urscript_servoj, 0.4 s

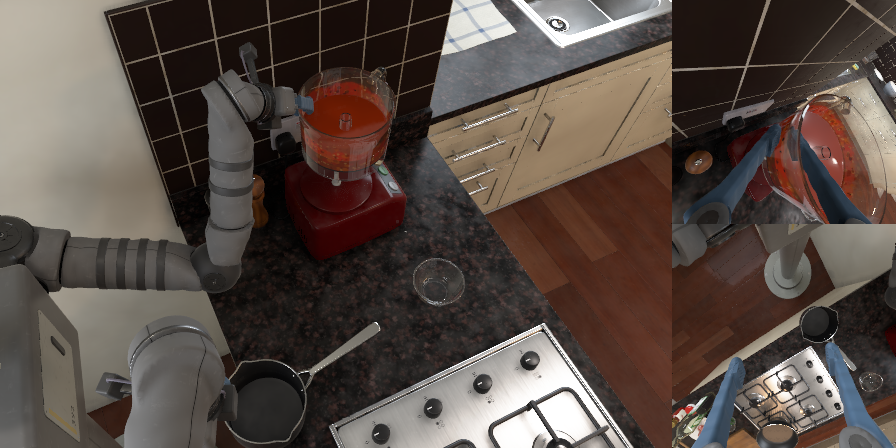R joints 146 46 -96 105 -99 144 -155, 337 -214 426, 0 0 -100, 28 96 0, 124. L joints 74 -16 20 100 71 140 -34, 629 377 371, 60 46 -66, 79 -47 39, 11. Camera 404 -459 1248, 19 52 -83, 95 -31 3
servoj([2.5470, 0.8035, -1.6769, 1.8386, -1.7311, 2.5213, -2.6979]) # right
rq_move(0) # right
servoj([1.2901, -0.2863, 0.3406, 1.7483, 1.2436, 2.4471, -0.5850]) # left
rq_move(232) # left

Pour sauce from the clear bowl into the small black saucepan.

servoj([2.5481, 0.8048, -1.6763, 1.8402, -1.7307, 2.5219, -2.6975]) # right
servoj([1.3171, -0.2488, 0.3162, 1.6279, 1.5204, 2.4245, -0.5563]) # left
rq_move(255) # left
